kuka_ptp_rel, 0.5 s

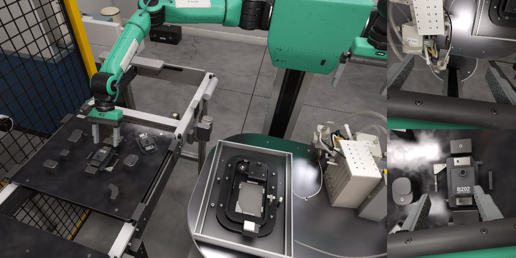R joints 102 67 -123 70 -73 45 -9, 683 -629 983, 43 5 -90, 11 -99 0, 66. L joints 112 35 -84 107 113 -102 75, 500 115 1265, 0 0 -100, 0 -100 0, 110. Torso joints 703. Camera 1196 -117 1681, -67 -23 -70, -32 95 -1

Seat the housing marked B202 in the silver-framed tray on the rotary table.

R: PTP_REL {A1 -1.14, A2 -2.54, A3 0.28, A4 -4.94, A5 0.91, A6 0.24, A7 3.12}
L: PTP_REL {A1 0.02, A2 0.02, A3 0.02, A4 0.05, A5 0.02, A6 0.00, A7 0.04}
